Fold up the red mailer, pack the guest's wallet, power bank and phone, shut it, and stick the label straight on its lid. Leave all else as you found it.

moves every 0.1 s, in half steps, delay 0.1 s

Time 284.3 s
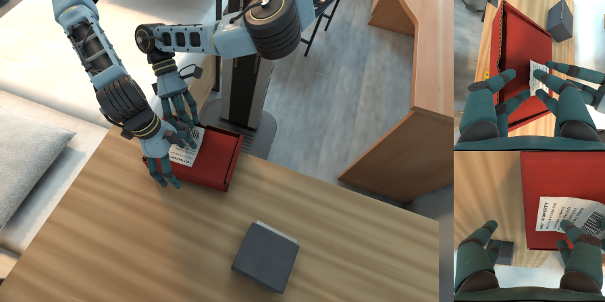C563 R475647315533593486529504596100t519441631i519558632m481557631r481443632e422582390 L478647344533565432479435427026t518513631i519471632m481495629r481518631e524580357

R484502489514502540500 L500500500
R484502489515502538500 L500500500
R486502489513502535500 L500500498
R488502489512502529500 L500500498
R493502494508500520500
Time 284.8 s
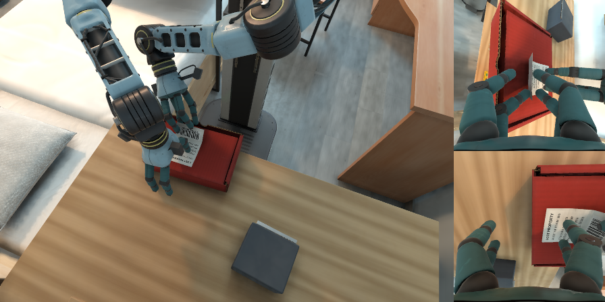C563 R471648313508600496529501596104t519440631i519560631m481559631r481440631e432578382 L478647343533565432479435427026t518513631i519471632m481495629r481518631e524581357

R496500497504500511500
hold
hold
R502498502
hold
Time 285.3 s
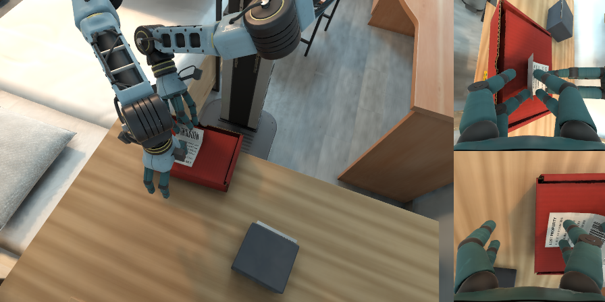C563 R469648312500600500529500596104t519440631i519560631m481559631r481440631e438577380 L478647343533565432479435427026t518513631i519471632m481495629r481518631e524581357

R502502502
R504508503
R503514505
R503514507
R503514507
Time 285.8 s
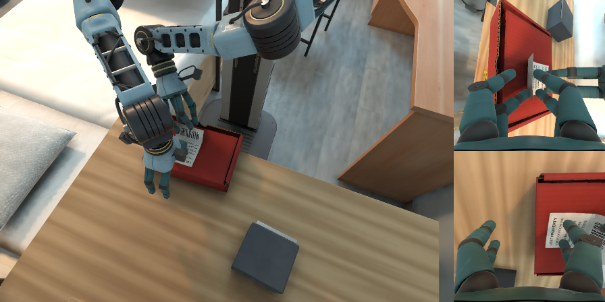C563 R470649312500600500529500596104t519440631i519560631m481559631r481440631e438577380 L478647343533565432479435427026t518513631i519471632m481495629r481518631e524581357

R503514505
R502512502
R502512502
R502508502
R502506502
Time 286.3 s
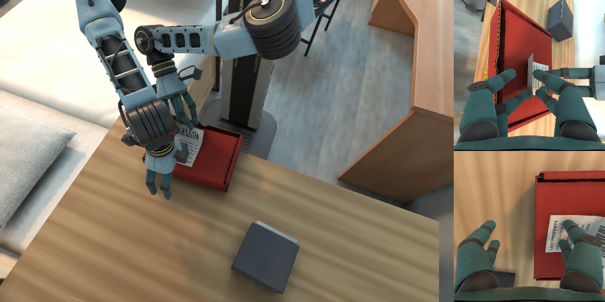C563 R470652312500600500529500596104t519440631i519560631m481560631r481440631e439578380 L478647343533565432479435427026t518513631i519471632m481495629r481518631e524581357

hold
Ri500499500
hold
Rm500501500
hold
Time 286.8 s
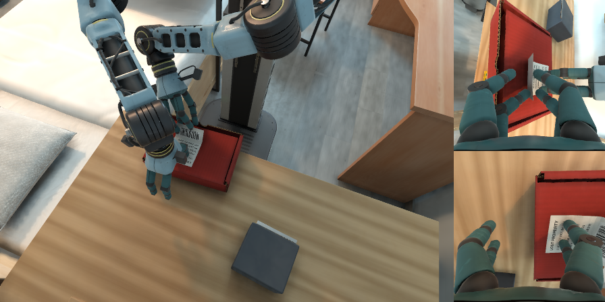C563 R470652312500600500529500596104t519440631i519560631m481560631r481440631e439579380 L478647343533565432479435427026t518513631i519471632m481495629r481518631e524581357

hold
R502506502
R502510502
R502512500
R502514502
R502514502i500498501 L502498502
Rm500499501 L503498505
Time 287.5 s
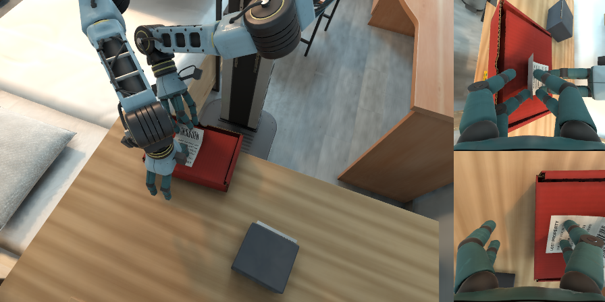C563 R470653312500600501529499596105t519440631i519561630m481561631r481440631e440579380 L478647343533565432479435427026t518513631i519471632m481495629r481518631e524581357

L502498509
Ri500497501 L502496511
L502496513
R502512502 L503496515
L503496515
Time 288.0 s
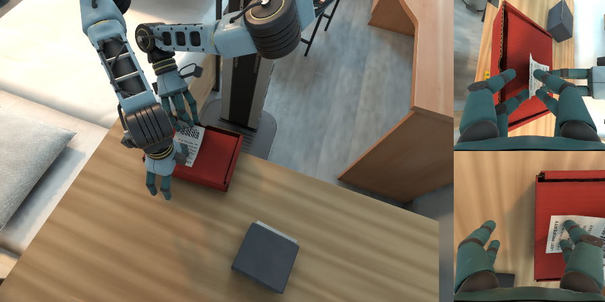C563 R470653312501600502529498596104t519440631i519561631m481561631r481440631e441579379 L478647345533565432479435427026t518513631i519471632m481494629r481518631e524581357

Ri500497502 L503494517m500501499
Ri500496502m500497501 L502494519
Ri500495502 L502494521
Ri500493502m500494501 L502494521
Ri500492503m500493502 L504494519
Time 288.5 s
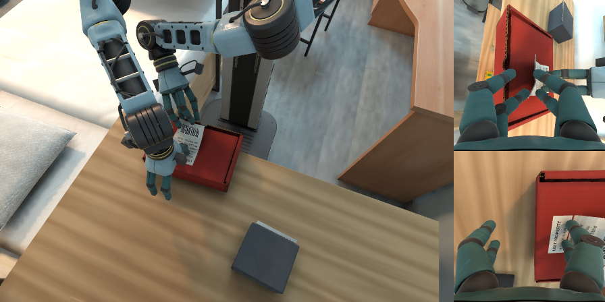C563 R470653312500600502529498596107t519440631i519564630m481564630r481440631e441579379 L479646347533565432479434428026t518514631i519471632m481493630r481518631e524581358

Ri500491503m500492502 L502494519
Ri500489503m500491503 L503496517
Rm500491503 L504498511
Ri500488503m500491503 L505500507
Rm500491503
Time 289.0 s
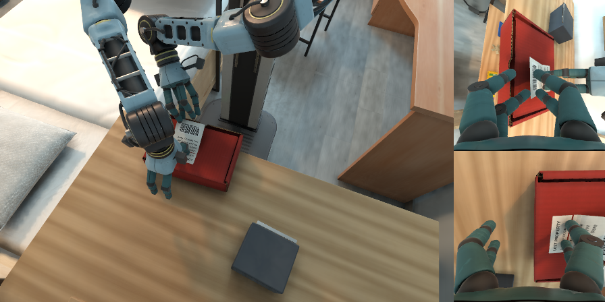C563 R470653313500600502529498596107t519440631i519563630m481563630r481440631e441579380 L479645350533565431479434428026t518513631i519471632m481495629r481519631e524581358

Ri500488503m500490503 Lr500501501
Ri500488503
Ri500487503m500489503
hold
Ri500487503
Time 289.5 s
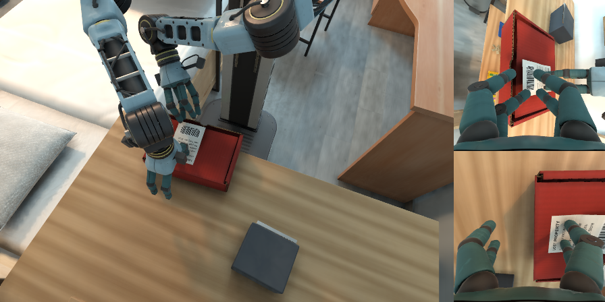C563 R470653313501600502529498596105t519440631i519561631m481561631r481440631e441579379 L480645350533565432479435427026t518513631i519471632m481495629r481520631e524581358

Rm500490502
hold
L500500498
Ri500488503
hold
L500500498
Rm500490503
hold
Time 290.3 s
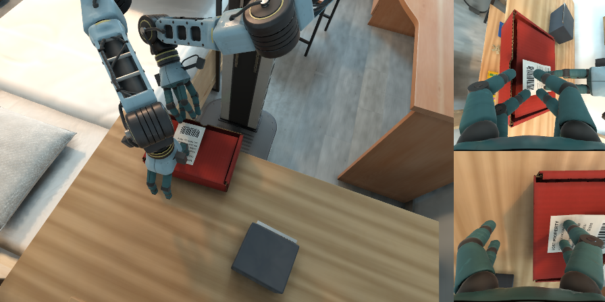C563 R470653313500600502529498596104t519440631i519560631m481560631r481440631e441579379 L479646350533565432479435427026t518513631i519471632m481495629r481520632e524581358

hold
R499512494i500488503
R500510492
R500510490
R498508487
R498508487
R498506487i500487504m500489503
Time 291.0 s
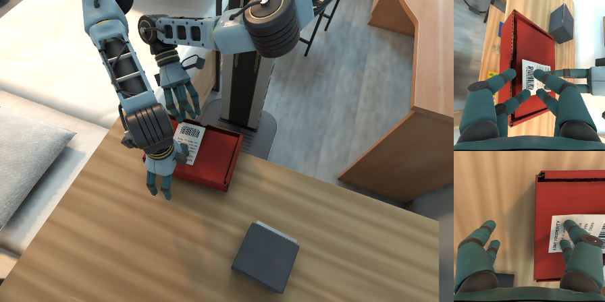C563 R470653312500600502529498596104t519440631i519561631m481561631r481440631e442579379 L479645350533565432479435427026t518513631i519471632m481495629r481520632e524581358

R500506488
R500506488i500487503m500489502
Rm500489502
hold
Rm500491502
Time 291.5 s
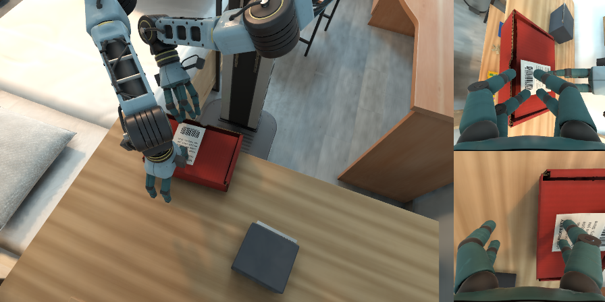C563 R470653310500600502529498596103t519440631i519559632m481559632r481440631e444579378 L479645350533565432479435427026t518513631i519471632m481495629r481520632e524581358

hold
Ri500489502m500492502
Rm500493502
R502508492i500490502 L506494499t500507500i500509500m500485503
R503508486 L514484501
R507506485m500493501 L525472499m500487502
R516506491i500490502 L535462497502502502500
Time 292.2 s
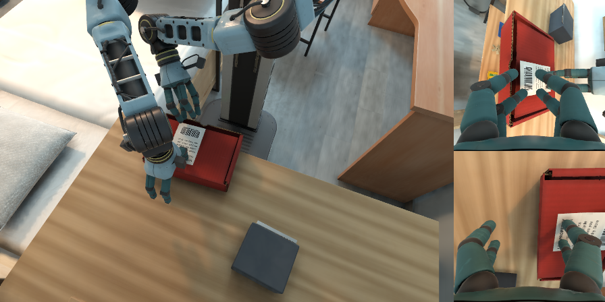C563 R470652310500600502529498596102t519440631i519559632m481559632r481440631e445578378 L480645350533565432479435427025t518518631i519477632m481486631r481520632e525581357

R520506502m500494501 L551460488503504505500e541464447
R520508514i500491502 L568462477506508509500e557442432
R520510524i500493501 L584470466507514514500e573414421
R518510532i500496501m500499501e461504510 L599478457511516518500e590398420
R519510537i500500501m500502500 L610484451514518521500e613404427
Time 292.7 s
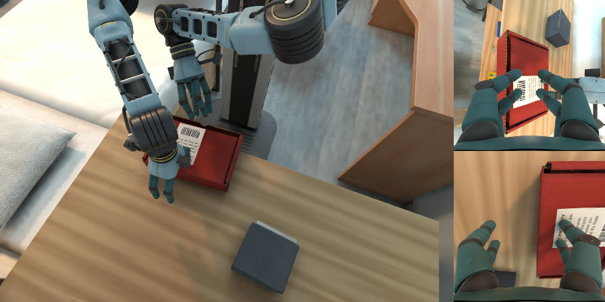C563 R472652310500600502529499596096t519440631i519552632m481553632r481440631e444578378 L490638347526568432478435427024t518520631i519480632m481480631r481520632e534572346

R514512540i500504500m500504500 L613490447516518522500e642422433
R512512539i500508500m500504499 L613492445516520522500e666442446
R511512535i500511499m500505499 L609492445516520524500
R509510528i500513499 L607490444514520523500
Ri500513498m500503499 L605490444514520523500e708466512
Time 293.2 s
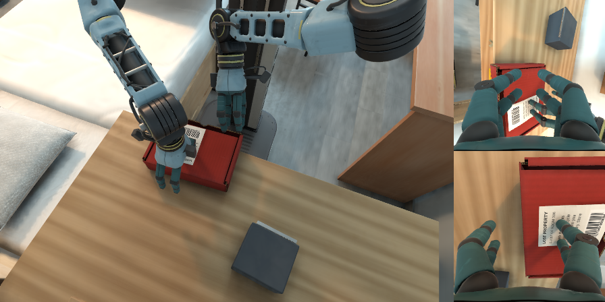C563 R475652317499600501529499596093t519440631i519550633m481557632r481440631e438578380 L511636336504577437478439424024t518520631i519480632m481480631r481520632e562557333

Ri500514497 L596490448514520521500e715488537
Ri500513497 L584490456512518521500e698504559
Ri500511497 L564490468507514516500e651510559
L538492481e589512543
Ri500502499 L516496493501504504500
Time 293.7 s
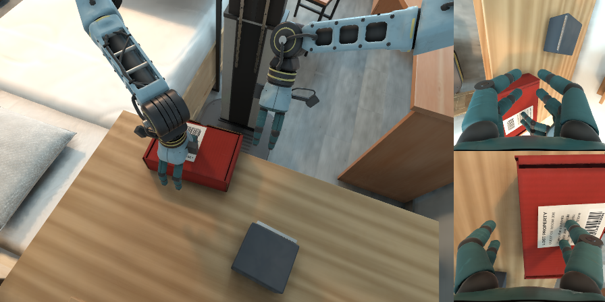C563 R475653319499600501529499596108t519440631i519565630m481560631r481440631e436579381 L529635326484582445476443422024t518520631i519480632m481480631r481520632e601553339

Ri500498500
Ri500494501
hold
Ri500494502
R501504515
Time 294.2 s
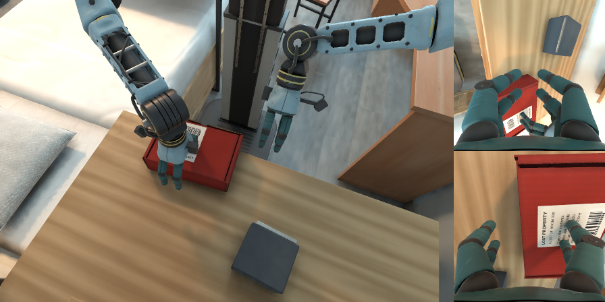C563 R475653319500600501529499596107t519440631i519564630m481560631r481440631e435579381 L531634324482582446476443422024t518520631i519480632m481480631r481520632e607555342

R501504525i500495502
R503506535
R505508544i500497501
R505510548
R504510550i500499500
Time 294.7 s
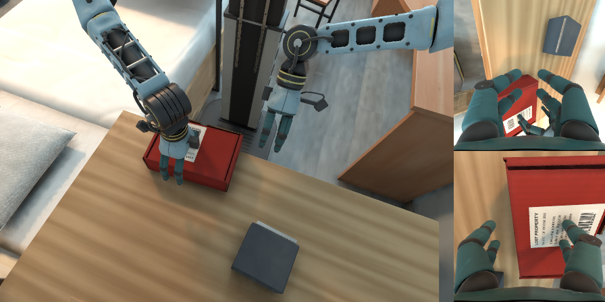C563 R476653323500600501529500596102t519440631i519558632m481560631r481440631e432579383 L531634324482582446476443422024t518520631i519480632m481480631r481520632e607555342

R503510546
R502508541i500501500m500500501
R502498531494498501500i500502500
R503484525491498502500i500503500
R510468522487500503500
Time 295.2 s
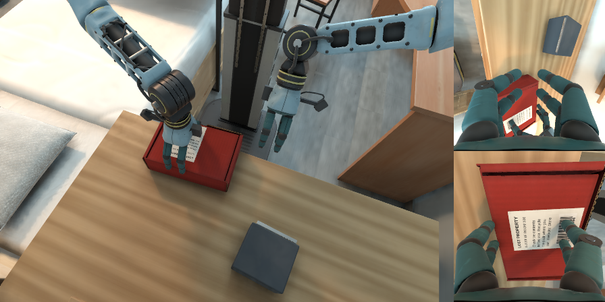C563 R477653330499600500529500596103t519438630i519558631m481560631r481438630e427579386 L531634324482582446476443422024t518520631i519480632m481480631r481520632e607555342

R518456524483500505500t500502501r500502501
R532458535476500507500m500500499
R542470545472500509500
R541488549472500509500
R534502544476500507500e498500502
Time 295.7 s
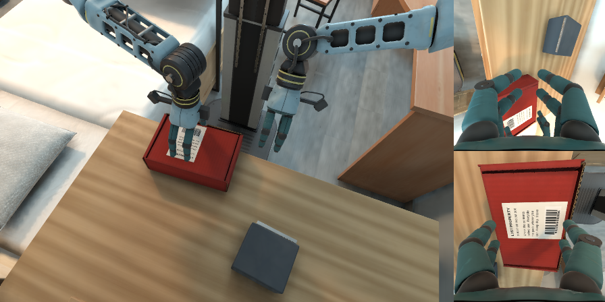C563 R481646336495599487528514595103t519440631i519560631m481560631r481440631e423577387 L531634324482582446476443422024t518520631i519480632m481480631r481520632e607555342

R520520531481500504500t500499500
R511536518485500503500
R506542511487500503500
R505538507489500502500
R503526505
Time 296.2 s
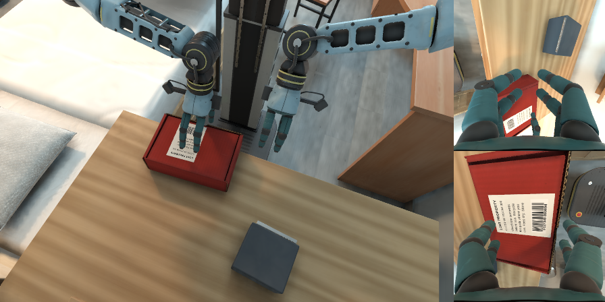C563 R486650341491596473528528592104t519440631i519560631m481560631r481440631e423579388 L531634324482582446476443422024t518520631i519480632m481480631r481520632e607554342

hold
hold
hold
hold
hold
hold
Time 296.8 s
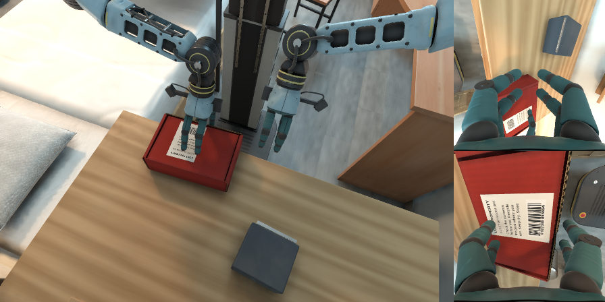C563 R486653341491595470528531591104t519439631i519560631m481560631r481440631e424581388 L531634324482582446476443422024t518520631i519480632m481480631r481520632e607555342

R497500504
R495500503
hold
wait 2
R497498493
R495498487
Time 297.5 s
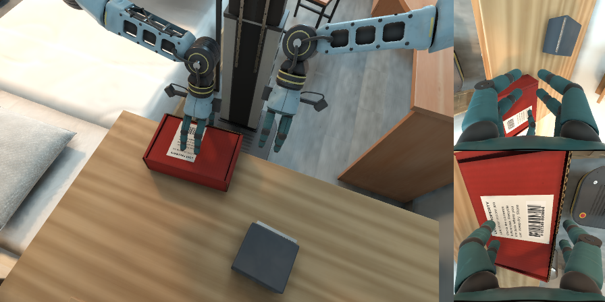C563 R486654341491595470528531591104t519439631i519560631m481560631r481440631e424580388 L531634324482582446476443422024t518520631i519480632m481480631r481520632e607555342

R493498476
R490498469
R487498465
R485496462
R485496462m500498501
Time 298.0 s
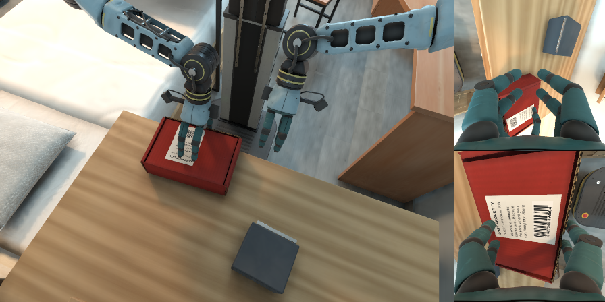C563 R484653336491595471528531591106t519439631i519561631m481561630r481440631e424580388 L531634324482582446476443422024t518520631i519480632m481480631r481520632e607555342

R487496465i500498500
R488498469
R491498474m500497501
R493498482i500498500
Rm500497501
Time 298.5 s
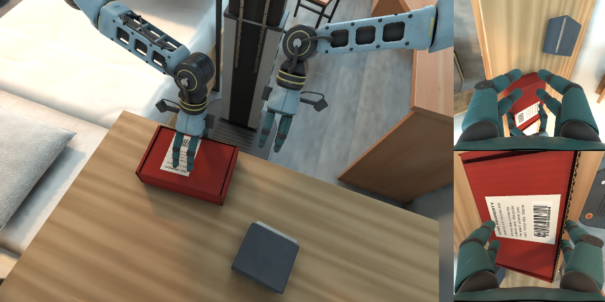C563 R482653329491595471528531591105t519439631i519561631m481561631r481440631e426579386 L531634324482582446476443422024t518520631i519480632m481480631r481520632e607555342

Ri500498501m500497501
Rm500497501
hold
Ri500497501m500496501
R499496504t500494500i500504501m500503501r500494500 L502498500t500511500i500489500m500489500r500511500
R502490511500500502500i500505501m500504501 L507496497t500523500i500477500m500477500r500523500
R504480519i500506500m500505501 L514494491t500533500i500466500m500467500r500534500e525506515
R507466526i500503500m500503500 L521490486t500533500i500466500m500466500r500534500e538508524
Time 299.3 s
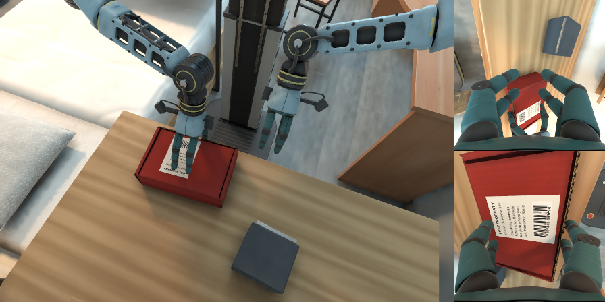C563 R481653328491595470528531591112t519435631i519564632m481563632r481436631e426579386 L531634324482582446476443422042t518530632i519472632m481472632r481528632e607554343

R505448527500500500500 L528488483i500474499m500475500r500526499e545512530
R501432525m500500499 L530486482t500514499i500483499m500483499r500517499e543510531
R486428528503498496500i500499500 L530488482t500506499i500491499m500491499r500509499e540508533
R465434534504498489500 L528488481e536508532
R443440541507496483500 L526488481e532510531
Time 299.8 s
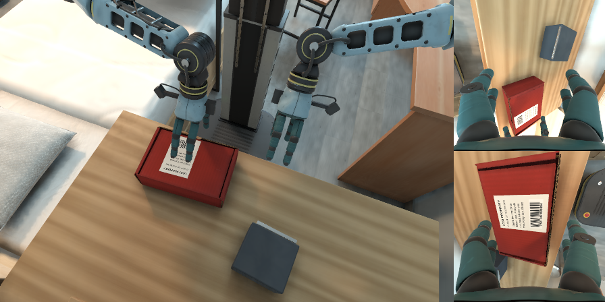C563 R482642333491595470527531591112t519433631i519566632m481566631r481434631e422575387 L537632320482582446476443422112t518565631i519435632m481436632r481564632e616556349

R427444546510496480500 L526488481
R419446549511496478500 L527488479
R417448548513496476500 L531488480
R421454547511496476500 L529488479
R428460543511496478500 L524488482
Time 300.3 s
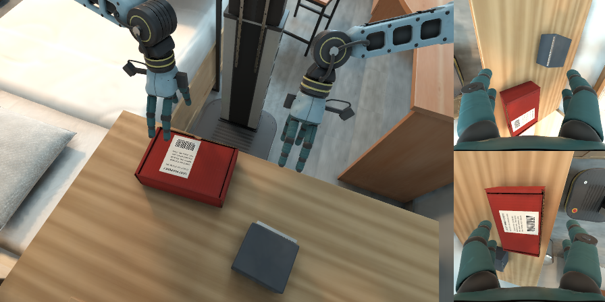C563 R469631341504597475528522593112t519433631i519566632m481566631r481434631e406569401 L542630316482582446476443422112t518566631i519434631m481434631r481566631e622557355

R446470534507496483500 L517490487
R467482520
hold
hold
hold
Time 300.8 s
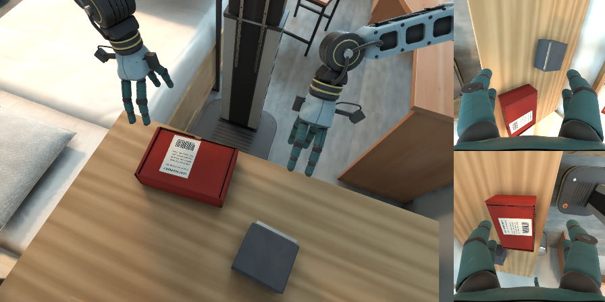C563 R459626347515597480528515595112t519433631i519566632m481566631r481434631e398566414 L546628313482582446476443422112t518566631i519434631m481434631r481566631e625557359

hold
hold
hold
L499498504
L499498504
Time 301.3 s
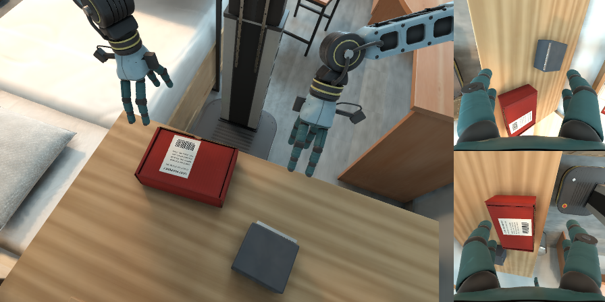C563 R459626347515597480528515595112t519433631i519566632m481566631r481434631e398566414 L546628313482582446476443422112t518566631i519434631m481434631r481566631e625557359

hold
L499498504
hold
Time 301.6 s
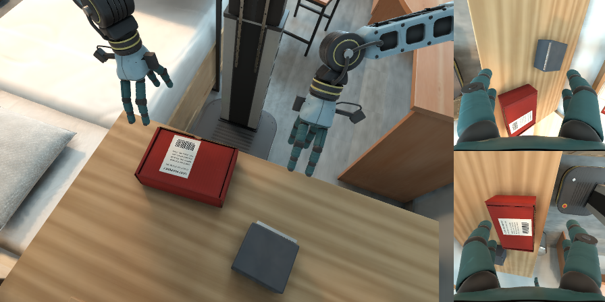C563 R459626347515597480528515595112t519433631i519566632m481566631r481434631e398566414 L546628313482582446476443422112t518566631i519434631m481434631r481566631e625557359

hold
hold
hold
hold
hold
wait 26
done
